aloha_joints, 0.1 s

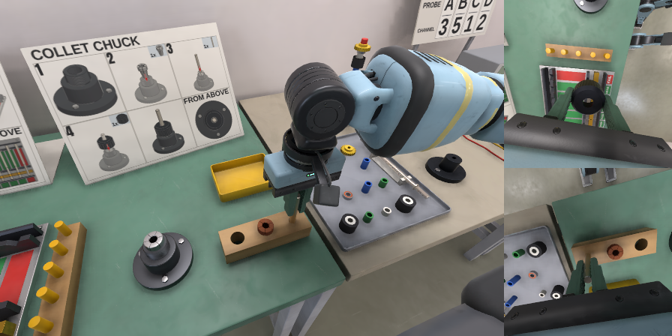R joints 123 47 -86 122 93 -94 74, 436 -189 879, 0 0 -100, 0 100 0, 11. L joints 139 59 -86 116 106 -102 141, 444 280 983, 0 0 -100, -99 14 0, 52. Torso joints 326. Base. Camera 217 -28 1230, 67 -24 -70, -34 -94 0
[2.428, 1.028, -1.501, 2.024, 1.850, -1.787, 2.460, 0.48, 2.150, 0.825, -1.494, 2.122, 1.623, -1.639, 1.299, 0.10, 0.326, 0.000, 0.000, 0.000]

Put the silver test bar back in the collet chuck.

[2.429, 1.028, -1.500, 2.024, 1.852, -1.789, 2.460, 0.39, 2.159, 0.825, -1.486, 2.121, 1.636, -1.648, 1.300, 0.00, 0.326, 0.000, 0.000, 0.000]
